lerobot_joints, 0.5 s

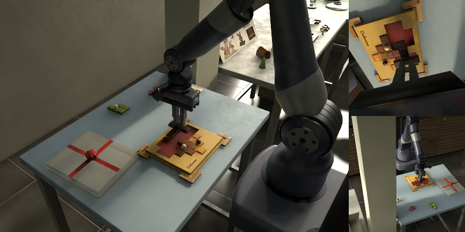R joints 1 30 106 0 44 87, 428 -4 68, 0 -1 -100, 100 5 0, 13. Torso joints 517. Base. Camera 2 622 660, 46 -65 -60, -81 -58 0
{"j1.pos": 0.5, "j2.pos": 29.8, "j3.pos": 106.0, "j4.pos": -0.4, "j5.pos": 44.2, "j6.pos": 86.7, "grip.pos": 12, "t1.pos": 517.3, "forward.pos": 0.0, "left.pos": 0.0, "turn_left.pos": 0.0}

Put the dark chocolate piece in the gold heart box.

{"j1.pos": 0.5, "j2.pos": 32.2, "j3.pos": 106.9, "j4.pos": -0.5, "j5.pos": 41.0, "j6.pos": 88.8, "grip.pos": 8, "t1.pos": 517.3, "forward.pos": 0.0, "left.pos": 0.0, "turn_left.pos": 0.0}
